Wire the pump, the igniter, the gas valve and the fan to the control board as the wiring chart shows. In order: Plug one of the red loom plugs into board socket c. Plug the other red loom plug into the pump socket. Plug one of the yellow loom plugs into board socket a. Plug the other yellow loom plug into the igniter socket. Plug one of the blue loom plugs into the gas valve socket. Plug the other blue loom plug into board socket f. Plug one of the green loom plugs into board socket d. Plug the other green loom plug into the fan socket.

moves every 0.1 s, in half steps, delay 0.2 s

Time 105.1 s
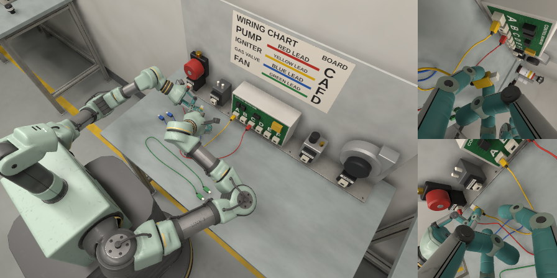C558 R486704402529565570472576441036t500528602i522512647m479512646e514696317 L483721428580551469558449564023t500471603i515496650m487495649e373719428

R477514559e463526543 L506494510409506483500
R486518551e467524535 L506496509412506484500
R495520541e475526523 L505496507423504486500
R499516530 L502494506439504488500
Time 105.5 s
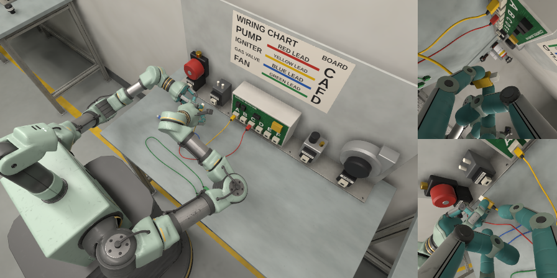C558 R482705411528565571472576442036t500528602i522512647m479512646e510697323 L484720429582527450556476579023t500471603i515496650m487495649e375722426

R501510519 L501496502460502492500
L499496498
hold
hold
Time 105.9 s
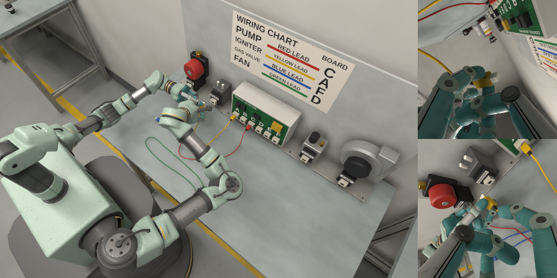C558 R482708416528564571472576442036t500528602i522512647m479512646e506700327 L484719430582504443557500582022t500472603i515496650m487495649e380727422

hold
hold
hold
L502496495
R500498496
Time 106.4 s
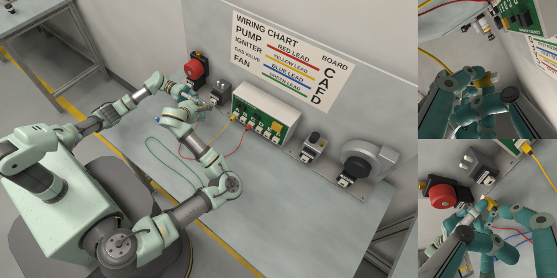C558 R482708416528564571472576442036t500528602i522512647m479512646e506701327 L484719430582503443557501582023t500471602i515496650m487495649e380727422

hold
hold
hold
hold
hold
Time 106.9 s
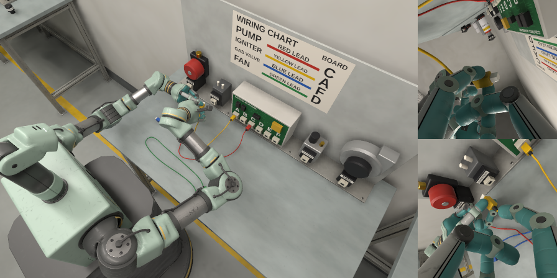C558 R482708416528564571472576442036t500528602i522512647m479512646e506701327 L484719430582503443557501582022t500472603i515496650m487495649e380727422

R507518517503498492500
R513538538507498486500
R519552553508496484500
R519548553
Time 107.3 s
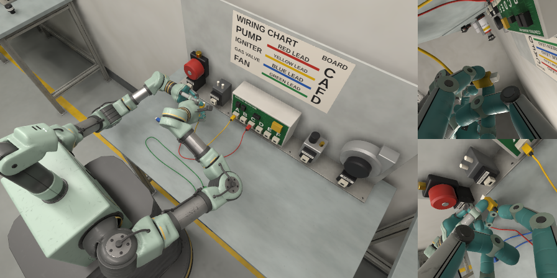C558 R482709417529563572474577442036t500528602i522512647m479512646e506701327 L484719430582503443557501582023t500471602i515496650m487495649e380727422

R515532537
R508516519503500497500
hold
hold
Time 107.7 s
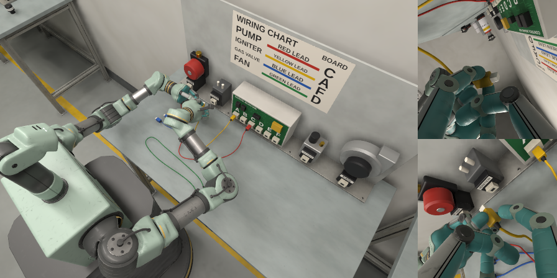C558 R485716426532560574479580444036t500528602i522512647m479512646e503706328 L484719430582503443557501582022t500472603i515496650m487495649e380727422

hold
hold
hold
hold
hold
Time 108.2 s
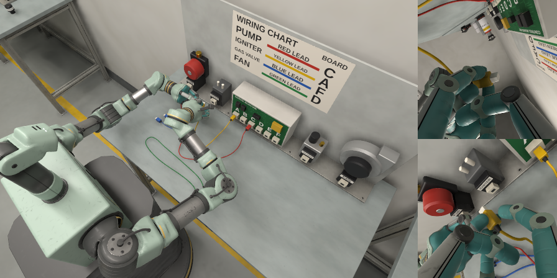C558 R485717426532559574480581445036t500528602i522512647m479512646e502707328 L484719430582503443557501582023t500471603i515496650m488495649e380727422

hold
Ri493496500m507496501
Ri488493497m511494498
Ri488493496m511494497
Ri487493495m513493495
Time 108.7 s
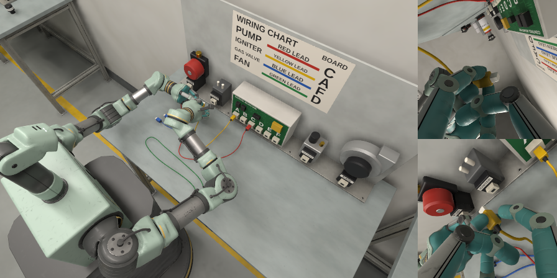C558 R485717426532559574480581445035t500528602i521512647m479512646e502707328 L484719430582503443557501582023t500471602i515496650m487495649e380727422

Ri487493494m513493494
Ri486494493m514494493
hold
Ri487497494m513497494
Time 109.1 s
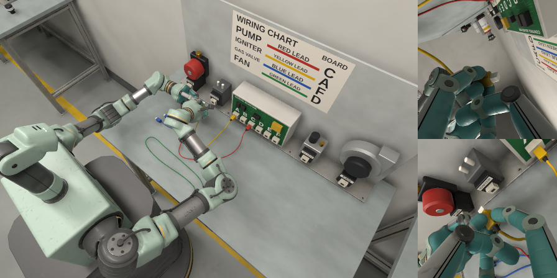C558 R485717426532559574480581445023t500528602i514506646m486506646e502707328 L484719430582503443557501582022t500471603i514496650m487495649e380727422

hold
hold
hold
hold
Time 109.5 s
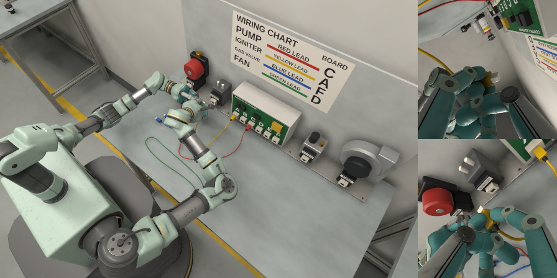C558 R485717426532559574480581445022t500528602i514505645m487505645e502707328 L484719430582503443557501582022t500471602i514497650m487495649e380727422

hold
hold
Li508495500m492495500
Li507496499m493496499
Lm493496499
